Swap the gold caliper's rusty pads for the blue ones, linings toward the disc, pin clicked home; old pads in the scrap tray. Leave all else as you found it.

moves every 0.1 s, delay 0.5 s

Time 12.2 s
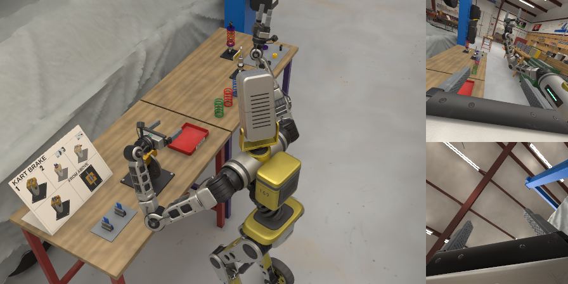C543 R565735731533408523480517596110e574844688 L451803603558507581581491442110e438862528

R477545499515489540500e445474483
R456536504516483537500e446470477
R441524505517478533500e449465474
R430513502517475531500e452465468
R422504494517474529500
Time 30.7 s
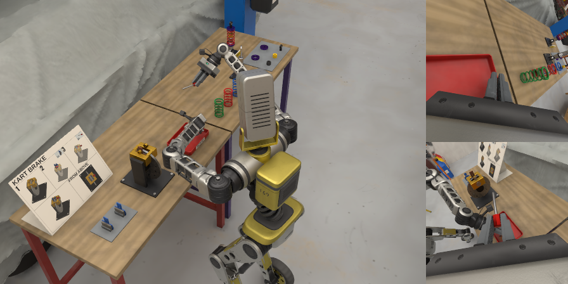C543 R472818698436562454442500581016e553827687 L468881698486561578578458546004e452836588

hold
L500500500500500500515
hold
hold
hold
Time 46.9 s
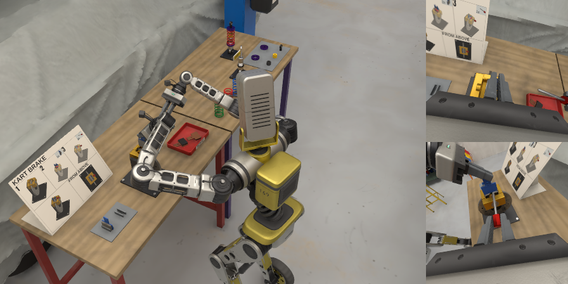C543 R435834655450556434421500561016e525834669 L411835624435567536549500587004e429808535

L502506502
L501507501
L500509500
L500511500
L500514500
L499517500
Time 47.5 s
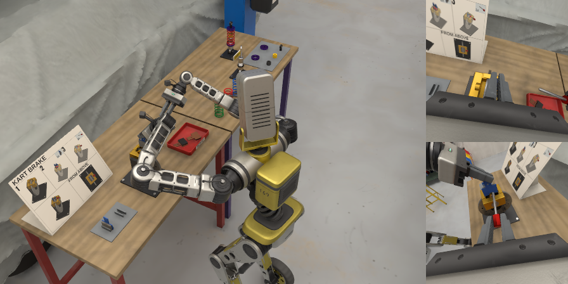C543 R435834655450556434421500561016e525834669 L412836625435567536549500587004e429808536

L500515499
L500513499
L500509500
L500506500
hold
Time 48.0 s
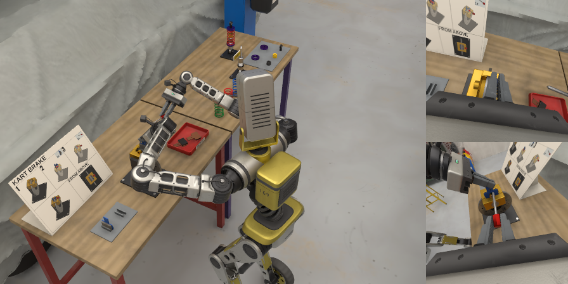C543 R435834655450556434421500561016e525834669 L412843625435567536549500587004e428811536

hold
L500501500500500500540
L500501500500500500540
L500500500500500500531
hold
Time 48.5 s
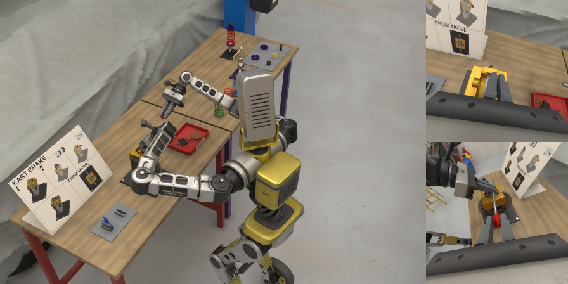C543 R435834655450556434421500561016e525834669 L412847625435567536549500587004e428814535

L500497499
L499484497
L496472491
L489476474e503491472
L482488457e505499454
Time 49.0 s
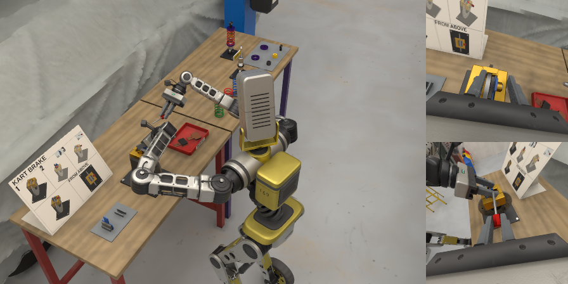C543 R435834655450556434421500561016e525834669 L412848625436567536549500587046e428814535

L479496448e509505446
L479499447499500499500
L480504448498500497500
L480509448497500495500
L480517449495500491500
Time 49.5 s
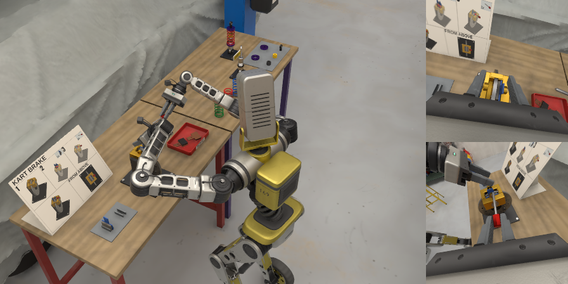C543 R435834655450556434421500561016e525834669 L407839614435567536549500587046e429811524

L480523451494500488500
L482528455493500485500
L484531458491500483500
L486533462490500483500
L488533465491500483500
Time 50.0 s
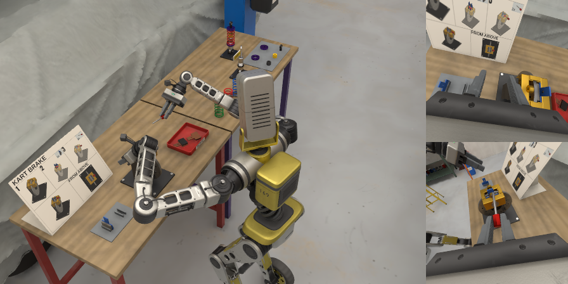C543 R435834654450556434421500561016e525834669 L395842587441574533549500587046e436817499

L488533465491499483500
L488532465491500483500e495498508
L488532466491500482500
L488530467491500483500
L491526472492500486500
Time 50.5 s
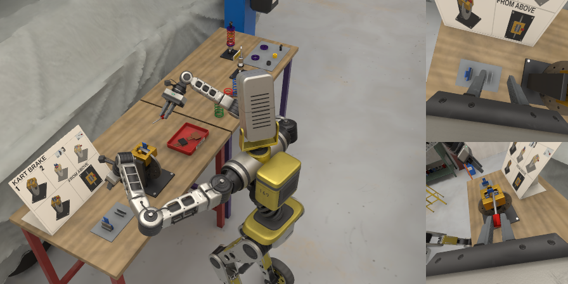C543 R435834655450556434421500561016e525834669 L386858565466592520550500587046e440821492

L493519479494500490500
L496510488496500495500
hold
hold
L500500500
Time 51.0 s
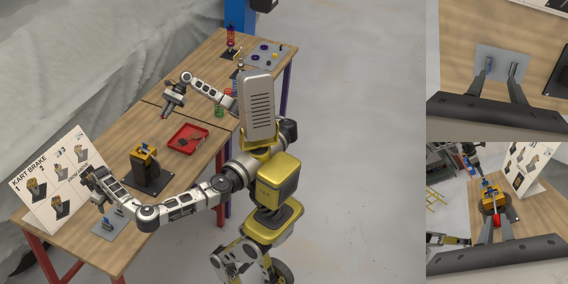C543 R435834655450556434421500561016e525834669 L380874549493600505550499587046e437821497

L500501500
L500509501
L500516502500499500500
L501519502
L500517501
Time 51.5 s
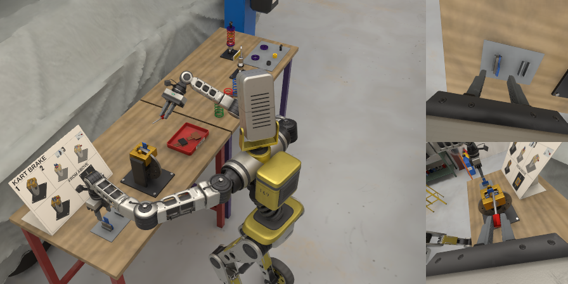C543 R435834655450556434421500561016e525834669 L378877545500600500550500587046e435821500

L500510500
L500503500
hold
hold
L500500500500500500460
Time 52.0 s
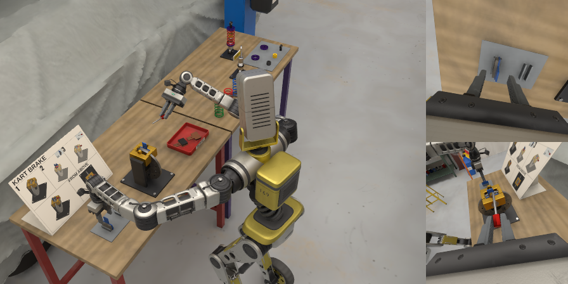C543 R435834655450556434421500561016e525834669 L378885545500600500549500587046e435823501

L500500500500500500460
L500500500500500500465
hold
L500498500
L500486500500501500500
L500473501500502500500
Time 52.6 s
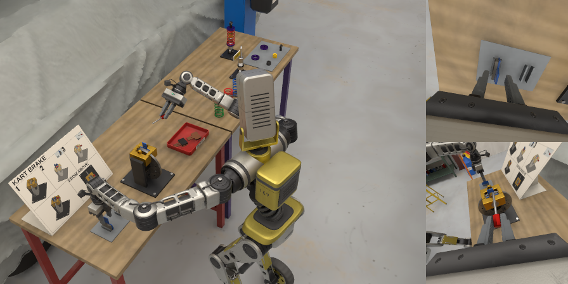C543 R435834655450556434421500561016e525834669 L378886546500600500549500587005e435823501

L502470506500508500500
L504475511500515500500
L505480514500518500500
L506484514500519500500
L506485514500520499500
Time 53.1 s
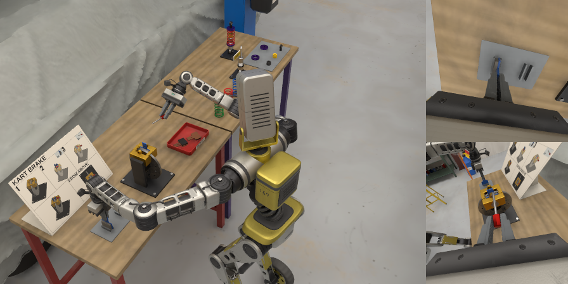C543 R435834655450556434421500561016e525834669 L378880546500600500550500587004e435822500

L505485514500520499500
L505484514500519500500
L506485514500519500500
L506485514500520500500
L505485514500520500500
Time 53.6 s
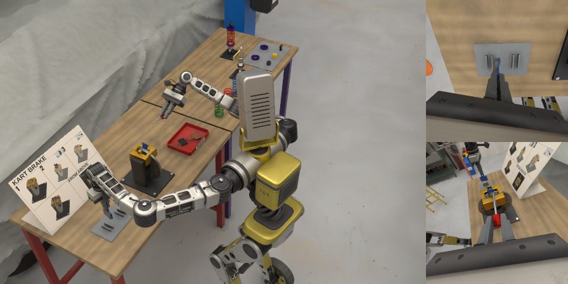C543 R435834655450556434421500561016e525834669 L381869552500600500575500566004e434820503

L505484515500519500500e498491508
L506484514500519500500
L505484514500519500500
L505485514501520500500
L505485514500520500500
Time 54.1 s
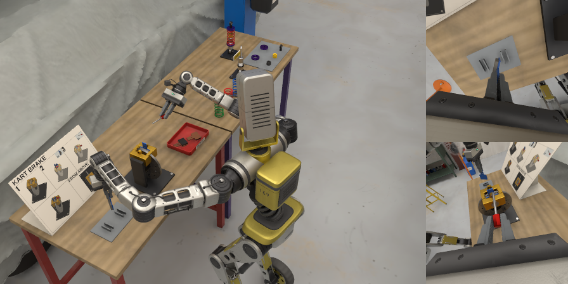C543 R435834655450556434421500561016e525834669 L384861560500600500594500535004e432817507

L506485514500519500500
L506485514500519500500
L505485514500519500500
L505485514500519500500
L506485514500520500500
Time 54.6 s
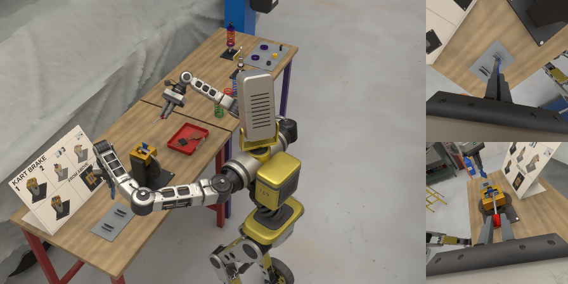C543 R435834655450556434421500561016e525834669 L388853567500600500600500499004e431814512

L506484514500520500500
L505484514500519500500
L505485514500519500500
L505485514500520500500
L506485514500520500500e501488511
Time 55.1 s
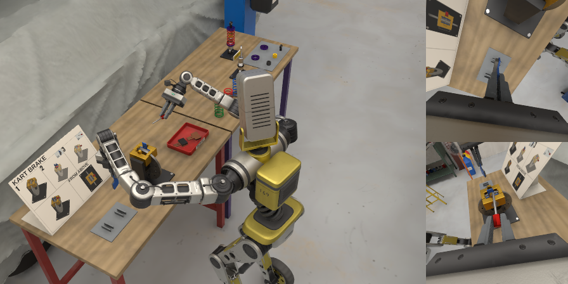C543 R435834655450556434421500561016e525834669 L391845574500600500593500463004e430811518

L506485514500519500500e502484511
L506485514500519500500e502486512
L505486515500520500500e503486513
L506488515500520500500e503487512
L507490516500519500500e502491513
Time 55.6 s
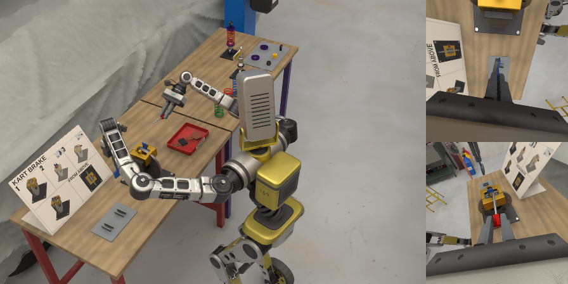C543 R435834655450556434421500561016e525834669 L394837582500600500573500432004e430806524

L508493517500519500500e501495513
L509495518500519500500e501496513
L509496518500519500500e503492512
L510497518500520500500e503491513
L510498519500520500500e503494513
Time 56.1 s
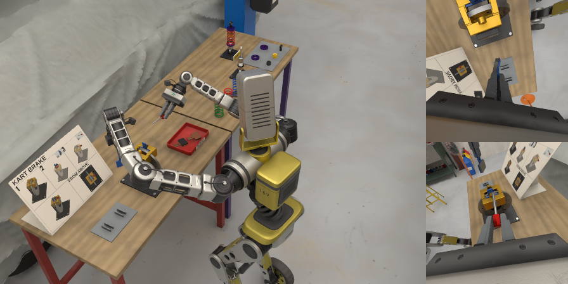C543 R435834655450556434421500561016e525834669 L398831590500600499544499410004e431799531

L510499519500519500500
L509498519500519500500
L510498519500520500500
L510498518501520500500
L509498518501519500500
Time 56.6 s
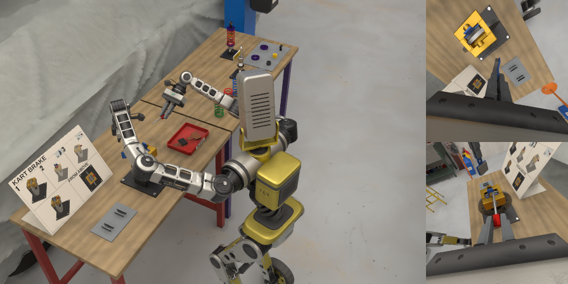C543 R435834655450556434421500561016e525834669 L403829599500600499509499400004e433796538

L509498519500519500500
L510499518500519500500
L508504515500515500500
L505511510500510500500
L502517505500505500500
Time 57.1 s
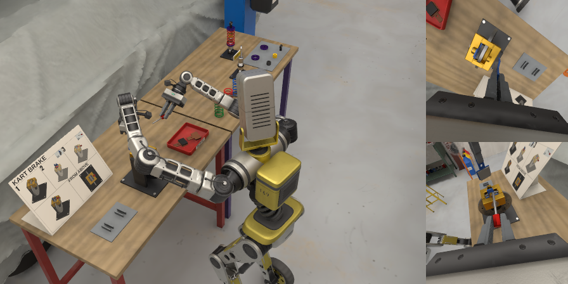C543 R435834655450556434421500561016e525834669 L408828608500600500476500403004e434795544

L501519501
L500513499
L500504499500500500500
hold
hold
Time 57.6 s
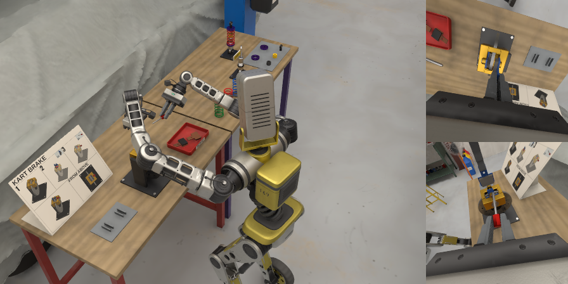C543 R435834655450556434421500561016e525834669 L412832616500600500451500413004e434797550

L500501499
L499503499
L499506499
L500507499
L500509499
L500511500
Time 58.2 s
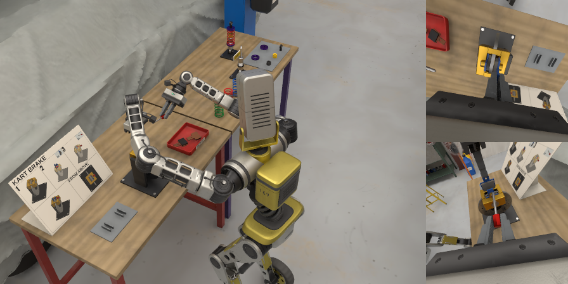C543 R435834655450556434421500561016e525834669 L412835616500600500451500413004e433799549

L500514500
L500519500
L500525500
L500518500
L501508500
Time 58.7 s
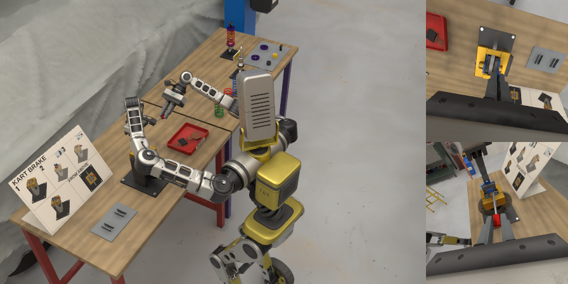C543 R435834655450556434421500561016e525834669 L412839615500600500451500413004e432800548

L501505500
hold
hold
hold
hold
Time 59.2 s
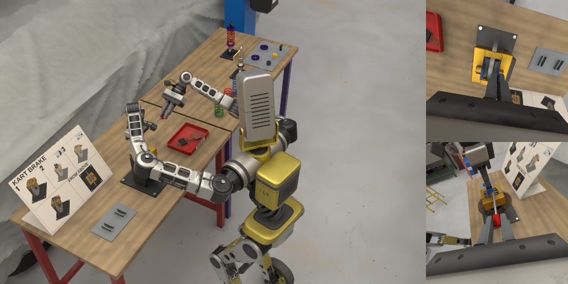C543 R435834655450556434421500561016e525834669 L412847616500600500451500413004e431804547

hold
L501499500
hold
hold
L501500500500500500514
L501500500500500500512
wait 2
R499506498501498500500 L500492499
R496516495502496499500 L501478498
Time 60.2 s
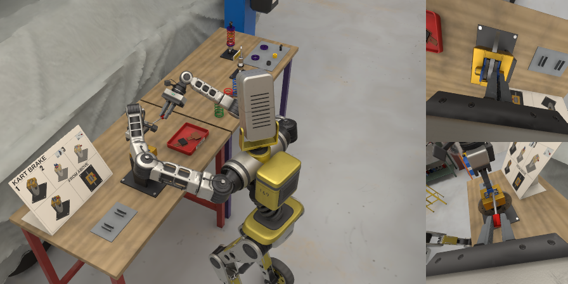C543 R435834655450556434421500561016e525834669 L412848616499600500451500413006e431804547

R493526492503494498500 L504469489500495500500e504484493
R491533490505492497500 L508469474500488500500e502484477
R490532487506492497500 L511473462500484500500e501488465
R490524485504494498500 L513476458500483499500
R491514486503496498500 L512481462500484499500
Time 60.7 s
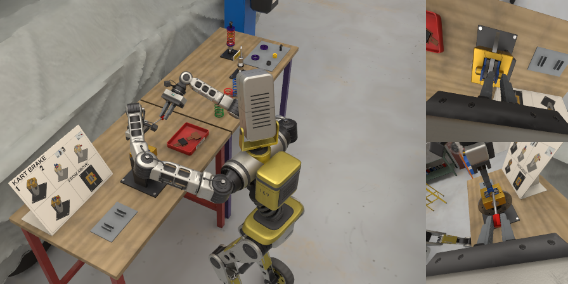C543 R435837654452557434419500558016e524834668 L412843615500600500451500413016e431803547

R492506486 L510484470500486500500e506490471
R494503488 L507490480499491500500e507488481
R497501494 Le503495493
L500500499
hold
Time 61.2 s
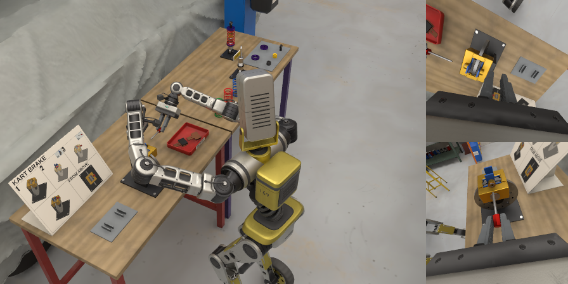C543 R430850648462563432413500549016e517832661 L417830599500600500473500404016e432797534

R500500500
R499500498
R498500495 L500500500
R497499493
R497500493
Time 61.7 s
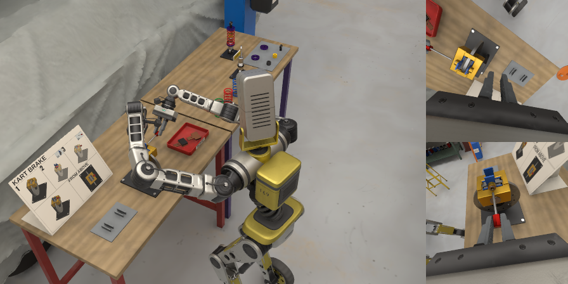C543 R428851644464565433412500548016e514831658 L419827592500600499483499401016e434794526

R496500494
R497500494
R498499495
hold
hold
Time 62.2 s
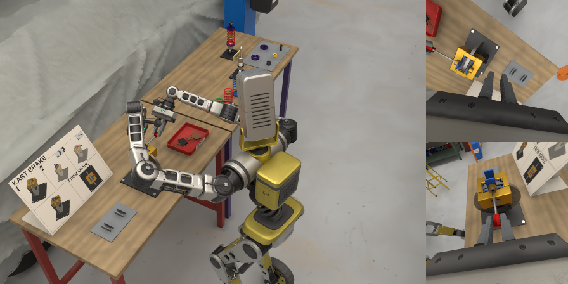C543 R427851642464565433412500548016e514831657 L419827592500600499483499401016e434794526

hold
R496500493
R493500487
R491500483
R491500482
R491500482
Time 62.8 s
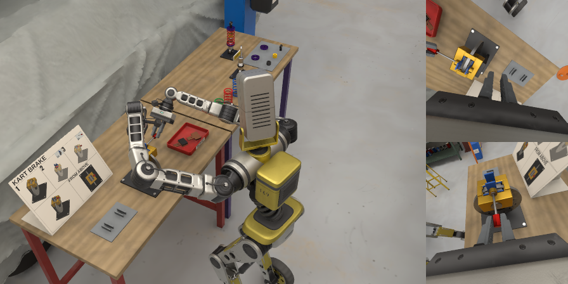C543 R425851640464565433412500548016e513831656 L419827592500600499483499401016e434794526

R491500482
R491500481
R491500482
R493500484
R494500486 L500500499
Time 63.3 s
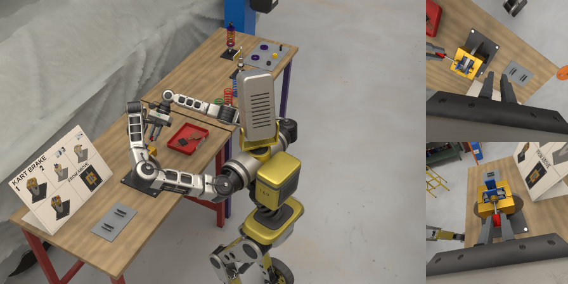C543 R422851634464565433412500548016e510828650 L419827592500600499483499401016e434794526

hold
hold
R499500497
R501500501
R502500501
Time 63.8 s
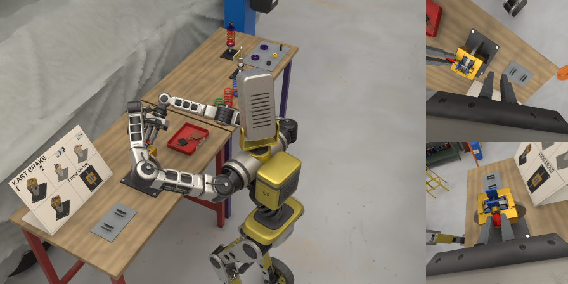C543 R418851627464565433412500548016e507826645 L419827592500600499483499401016e434794526

hold
R501500501 L500500500500499500500
L500500500
hold
R501500501500500500534 L501500500500500500534
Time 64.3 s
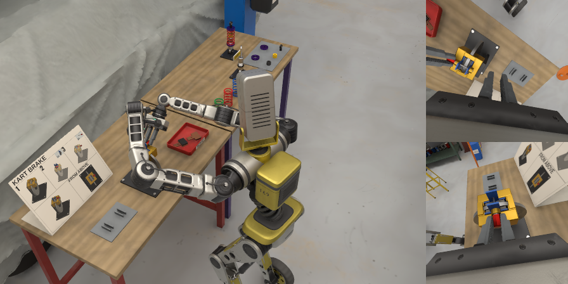C543 R418851627464565433412500548016e508827647 L419827592500600499483499401016e434794525

hold
hold
hold
R501498502
R506489510
